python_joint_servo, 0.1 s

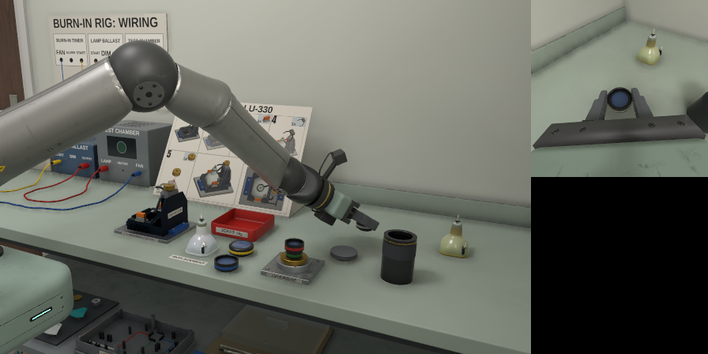R joints -31 57 33 82 -133 24 -66, 552 613 56, 60 62 -52, 72 -69 0, 41. Torso joints 485. Base. Camera 775 -348 405, -42 87 -26, 90 44 2
arm.servo_j([-0.538, 0.988, 0.583, 1.431, -2.325, 0.426, -1.153])
arm.gripper.move(0.041)
torso.move(0.485)
base.move(0.000, 0.000, 0.000)

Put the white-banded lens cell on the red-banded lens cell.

arm.servo_j([-0.414, 0.898, 0.672, 1.658, -2.453, 0.509, -1.037])
arm.gripper.move(0.030)
torso.move(0.484)
